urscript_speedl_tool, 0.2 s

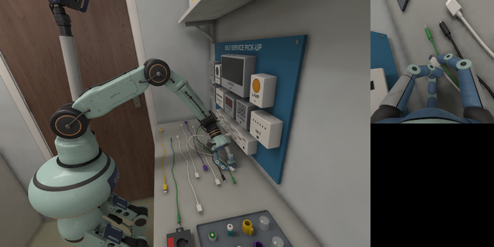R 163 519 626, 32 67 -68, -29 75 60, 22, tips 0 16 125, 18 10 147, -18 10 147. Base. Camera 539, -4 42 91, 100 9 0

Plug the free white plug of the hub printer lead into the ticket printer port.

speedl(in_tool([0.001, 0.001, 0.001, 0.00, 0.00, 0.00]), a=5)
rq_move(214)
set_thumb([0.000, -0.001, -0.005])
set_index([0.000, 0.000, 0.000])
set_middle([0.000, 0.000, 0.000])
set_base([0.000, 0.000, 0.00])
